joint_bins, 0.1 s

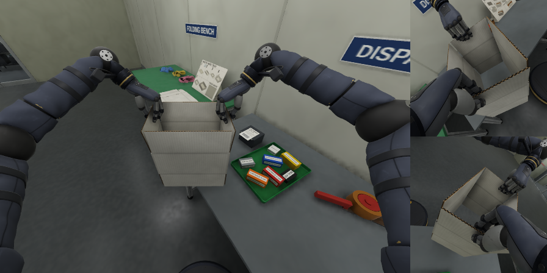R joints 101 30 -85 72 128 -83 -50, 554 -81 1130, -10 0 -100, -10 99 1, 0, tips 16 40 124, 22 53 125, 5 53 125, -12 53 121, -27 51 109. L joints 92 41 -71 69 118 -92 -47, 573 200 1119, -14 0 -99, -11 99 1, 0, tips 15 -38 124, 20 -51 125, 4 -52 124, -13 -53 122, -28 -51 109. Torso joints 695. Base. Head 0 41. Camera 137 1 1414, 75 0 -66, 0 -100 0

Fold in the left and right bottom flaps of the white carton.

128 127 128 125 128 127 127 0 128 128 128 128 129 128 128 128 128 128 128 128 128 128 128 128 127 128 125 128 128 127 0 128 128 128 128 128 128 128 128 128 128 128 128 128 128 128 128 128 128 127 128 128
